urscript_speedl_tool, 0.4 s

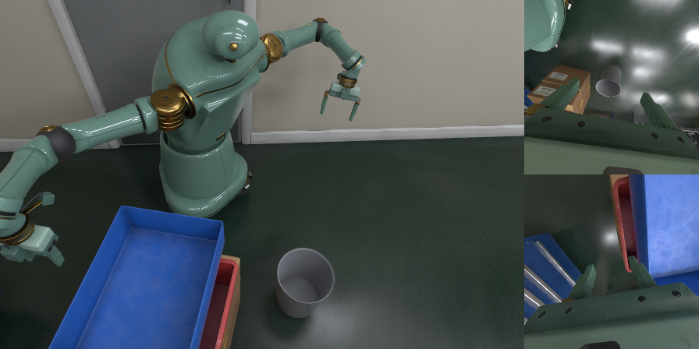R -467 745 339, -1 100 1, 99 1 -14, 60. L 352 861 1041, -14 93 -33, 98 7 -21, 110. Camera 1582, 4 77 64, 100 -6 0

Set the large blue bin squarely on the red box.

halt
